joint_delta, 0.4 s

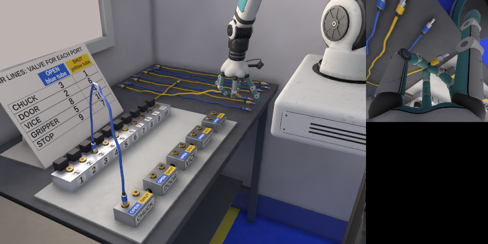R joints 43 45 107 4 25 -124, 438 -348 935, 5 -1 -100, 21 98 0, 2, tips 0 -11 133, 100 -33 140, 5 5 133, -6 6 132, -94 -31 143. Torso joints 840. Base. Camera 56 757 1442, 42 -77 -47, -88 -47 -1

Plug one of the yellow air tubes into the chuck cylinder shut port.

R474473570434409918498t500509492i500500500m494493492r507493493l503501502 B500500500
